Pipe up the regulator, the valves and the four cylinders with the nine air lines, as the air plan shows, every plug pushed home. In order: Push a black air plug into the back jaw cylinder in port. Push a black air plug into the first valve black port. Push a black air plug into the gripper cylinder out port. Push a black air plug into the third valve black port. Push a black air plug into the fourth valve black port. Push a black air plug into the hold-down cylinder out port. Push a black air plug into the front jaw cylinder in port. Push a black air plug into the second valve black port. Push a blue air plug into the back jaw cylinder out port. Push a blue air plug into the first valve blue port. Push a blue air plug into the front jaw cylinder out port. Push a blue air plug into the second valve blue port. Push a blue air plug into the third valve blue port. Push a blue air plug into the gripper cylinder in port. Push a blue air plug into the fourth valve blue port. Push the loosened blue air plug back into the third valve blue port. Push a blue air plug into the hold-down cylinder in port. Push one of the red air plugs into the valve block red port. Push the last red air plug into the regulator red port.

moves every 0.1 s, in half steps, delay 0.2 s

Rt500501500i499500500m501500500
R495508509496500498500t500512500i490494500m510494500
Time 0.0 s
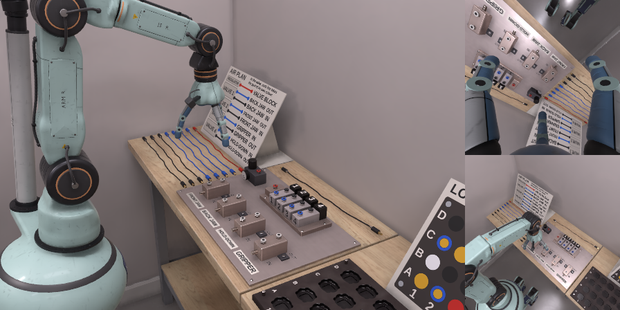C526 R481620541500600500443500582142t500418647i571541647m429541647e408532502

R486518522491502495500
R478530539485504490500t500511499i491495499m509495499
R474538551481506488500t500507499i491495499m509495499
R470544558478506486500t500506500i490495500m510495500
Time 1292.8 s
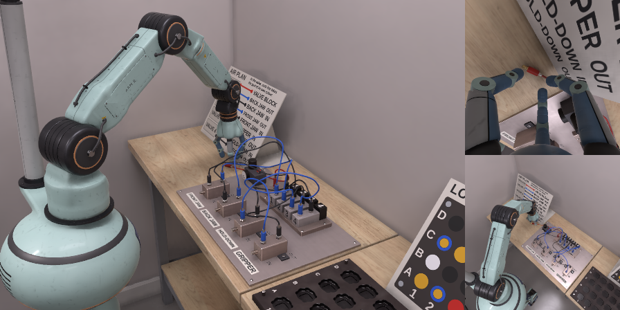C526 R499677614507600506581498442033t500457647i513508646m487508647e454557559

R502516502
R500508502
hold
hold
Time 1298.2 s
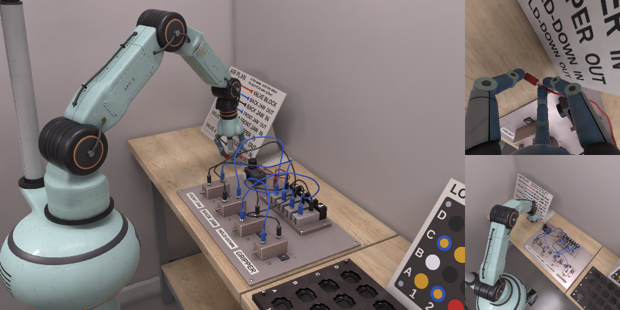C526 R499671612507600506581498442023t500459647i508504647m492504647e453553556

R500496500
hold
hold
Rt500513500
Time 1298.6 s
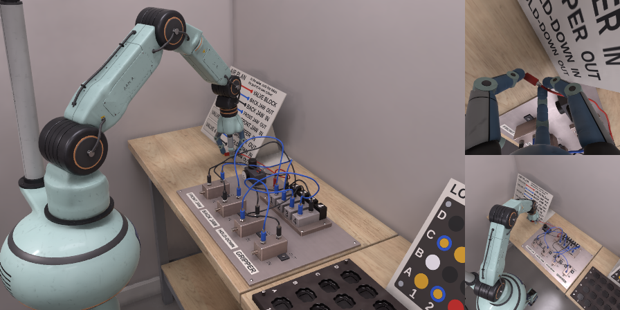C526 R499670612507600506581498442023t500459647i508504647m492504647e453553556

Rt500516500
Rt500516499
Rt500509499
Rt500503500
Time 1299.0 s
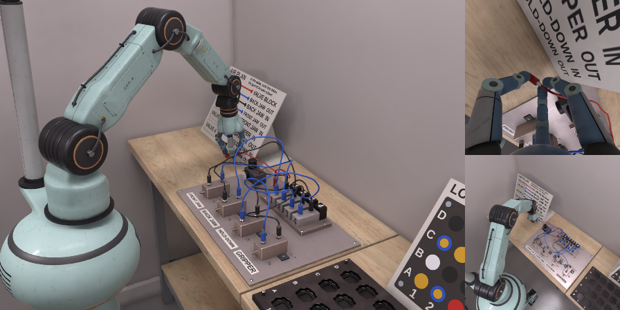C526 R499670612507600506581498442014t500473647i508504647m492504647e453553556

hold
Rt500499500
hold
hold
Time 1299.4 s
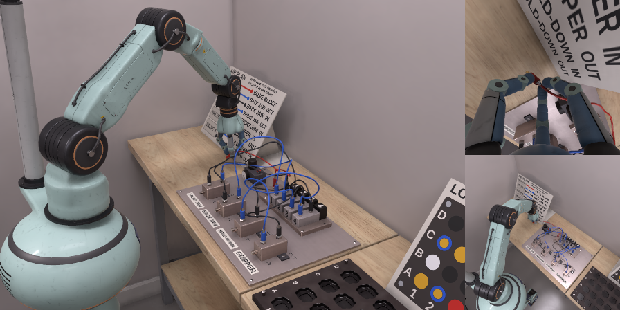C526 R499670612507600506581498442012t500476647i508504647m492504647e453553556

hold
hold
Rt500508500
hold
hold
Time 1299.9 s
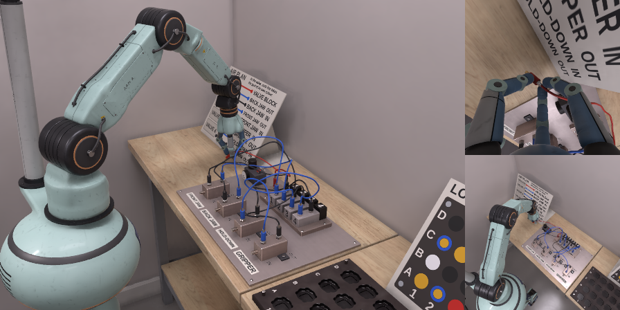C526 R499670612507600506581498442012t500475647i508504647m492504647e453553556

Rt500506499
Rt500506498i499499499m502499499
Rt500506498i498499499m503498499
Rt500504498
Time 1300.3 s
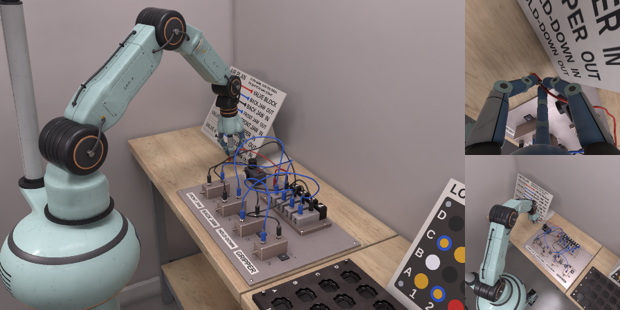C526 R499670612507600506581498442006t500484647i508504647m492505647e453553556

Rt500500499i497498498m504498498
Rt500496500i496498498m504498498
Rt500493501
hold
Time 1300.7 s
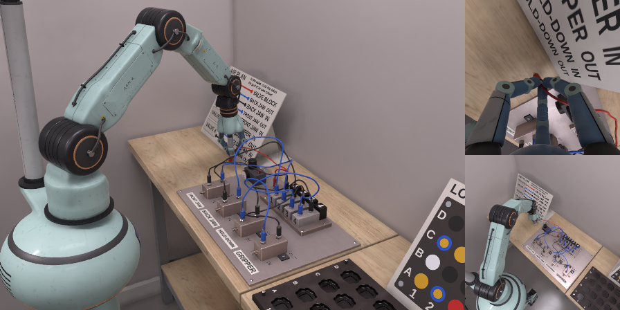C526 R499670612507600506581498442004t500487645i508504647m493504647e453553556

Rt500499502i501501501m499501501
Rt500503502i501501501m498501501
Rt500507502
Rt500509501
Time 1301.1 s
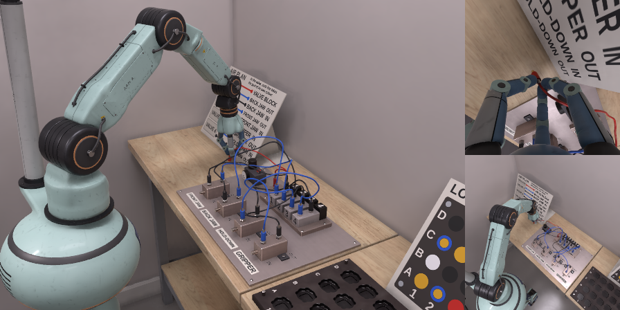C526 R499670612507600506581498442006t500482647i507504647m494504647e453553556

Rt500512498
Rt500515496
Rt500518493i500498499
Rt500517491i500496498m501499499
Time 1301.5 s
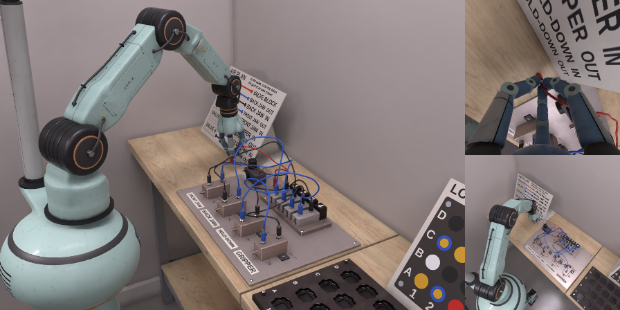C526 R499670612507600506581498442002t500491648i507506647m493505647e453553556

Rt500514490i498492497m502497498
Rt500503494i495490495m505495496
Rt500494500i497496498m503497498
Rt500493503i497499499m502499499
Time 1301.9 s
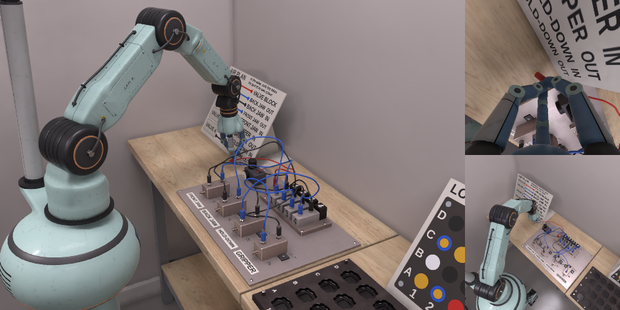C526 R499670612507600506581498442000t500501642i509504647m492505647e453553556

Rt500494504i498502500
hold
Rt500491502i504505500m495504500
Rt500491499
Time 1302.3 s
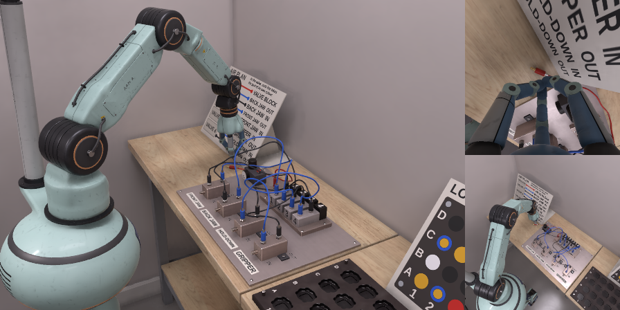C526 R499670612507600506581498442000t500494646i509504647m492504647e453553556

Rt500491498
Rt500489499
Rt500485501
Rt500483502
